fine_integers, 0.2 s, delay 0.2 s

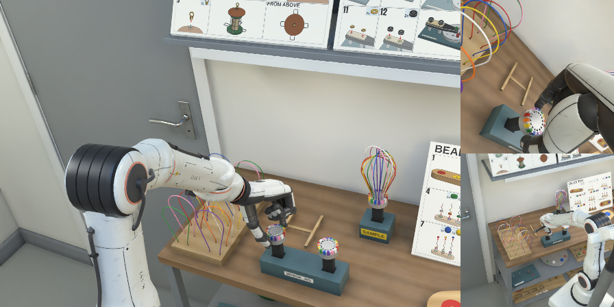R 545 -177 110, -11 -25 -96, 90 -43 0, 36, tips 21 27 177, 21 106 178, 9 63 100, -14 58 87, -30 55 79. Base. Camera -477 -362 1098, 79 21 -57, 15 -98 -14
54451,-17681,11021,25110,15865,-3456,3645,2101,2669,17683,2124,10573,17829,898,6317,10047,-1401,5774,8723,-3020,5542,7900,0,0,0

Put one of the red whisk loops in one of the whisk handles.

54730,-17509,16654,25147,15886,-3338,3405,2102,2980,17684,2126,10278,17828,900,6228,10514,-1398,5702,9239,-2978,5519,8446,27,16,0
